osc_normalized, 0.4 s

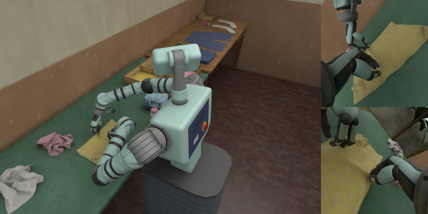R 557 6 42, 0 0 -100, 0 100 0, 0, tips 16 32 105, 18 42 105, 3 40 105. L 423 6 40, 3 0 -100, -100 1 -3, 11, tips 12 -29 104, 18 -51 105, 4 -55 106. Base. Camera -266 730 1016, 38 -70 -60, -87 -49 2

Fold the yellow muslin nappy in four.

[0.000, 0.000, 0.000, 0.000, 0.000, 0.000, 1.00, 0.000, 0.000, 0.000, 0.000, 0.000, 0.000, 0.000, 0.000, 0.000, 0.015, 0.012, -0.035, -0.010, 0.035, 0.014, 0.14, 0.000, -0.007, -0.003, 0.001, -0.016, 0.000, -0.004, -0.027, -0.008, 0.000, 0.000, 0.000]
